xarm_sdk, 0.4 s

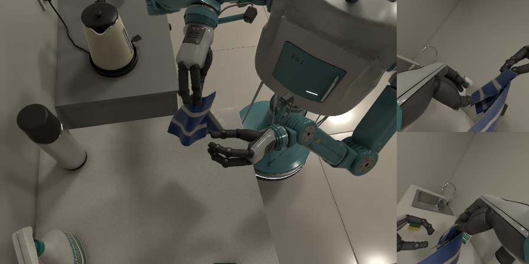R 569 -136 1247, 42 32 -85, 87 12 47, 0, tips 12 41 125, 21 48 125, 6 52 126. L 580 -72 1142, 42 -91 -2, -86 -39 -34, 22, tips 15 -28 125, 21 -65 125, 4 -66 125. Camera 829 36 1749, -37 -23 -90, -58 82 3
right.set_servo_cartesian([569.2, -136.5, 1247.2, 151.1, -13.3, 104.9])
right.set_gripper_position(0)
right.move_thumb(12.3, 40.6, 124.6)
right.move_index(21.5, 47.9, 124.9)
right.move_middle(5.9, 51.6, 125.5)
left.set_servo_cartesian([579.9, -72.1, 1142.4, -94.0, -70.1, -151.3])
left.set_gripper_position(194)
left.move_thumb(15.0, -28.2, 124.6)
left.move_index(21.1, -64.8, 125.4)
left.move_middle(4.0, -65.6, 125.1)

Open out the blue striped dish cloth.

right.set_servo_cartesian([569.2, -136.4, 1247.2, 151.1, -13.3, 104.9])
right.set_gripper_position(4)
right.move_thumb(21.0, 82.0, 100.8)
right.move_index(17.6, 22.0, 109.8)
right.move_middle(4.8, 36.5, 116.9)
left.set_servo_cartesian([574.3, -92.2, 1142.2, -94.6, -70.0, -150.7])
left.set_gripper_position(197)
left.move_thumb(14.9, -28.0, 124.7)
left.move_index(21.1, -64.9, 125.5)
left.move_middle(4.0, -65.5, 125.7)
